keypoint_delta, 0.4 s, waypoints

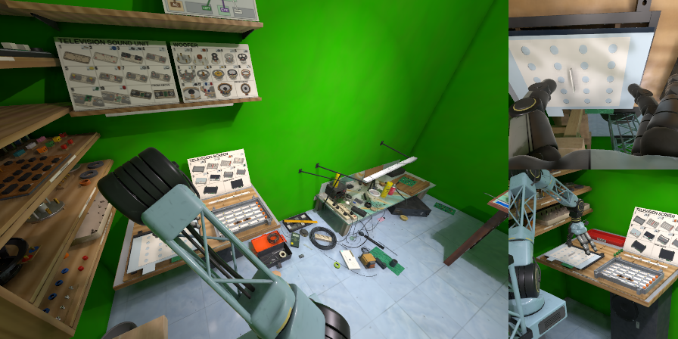R -419 740 578, -1 100 -1, 95 2 33, 132, tips 0 -80 176, 30 125 157, 0 76 178, -30 125 157. Base. Camera 838, 0 54 84, 100 0 0

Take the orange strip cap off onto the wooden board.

R585499536533507527493492470t500511500i500501499m500483500r500500500 B500500500
